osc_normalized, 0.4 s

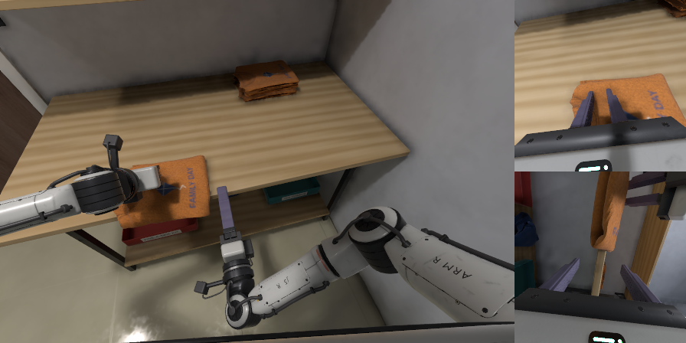R 456 69 770, 98 19 0, 0 0 100, 100. L 537 282 806, 69 14 -71, 20 -98 0, 30. Base. Head -3 52. Camera 145 -4 1294, 62 -3 -78, -5 -100 0

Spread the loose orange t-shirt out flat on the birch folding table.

[-0.028, 0.131, 0.004, 0.000, 0.000, 0.000, -0.56, 0.000, 0.000, 0.000, 0.000, 0.000, 0.000, 0.53, 0.000, 0.000, 0.000, 0.000, 0.000]
